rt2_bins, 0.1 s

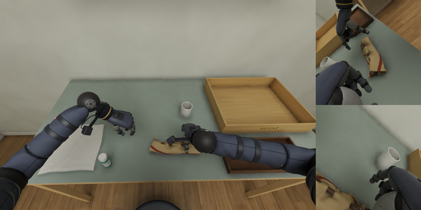R 428 -128 83, 0 0 -100, 100 3 0, 66, tips 15 -9 124, 16 101 125, 6 44 75, -10 40 66, -21 39 60. L 435 141 126, 0 0 -100, 1 100 0, 11, tips 15 -28 124, 15 -65 125, 6 -43 74, -10 -40 66, -22 -39 60. Base. Head 0 49. Camera 128 0 673, 66 0 -75, 0 -100 0

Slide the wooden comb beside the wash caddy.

0 130 125 129 128 128 140 98 128 131 129 128 125 129 128 128 127 128 128 127 128 128 127 129 123 127 128 128 129 225 128 128 128 128 128 128 128 128 128 128 128 128 128 128 128 128 128 128 128 128
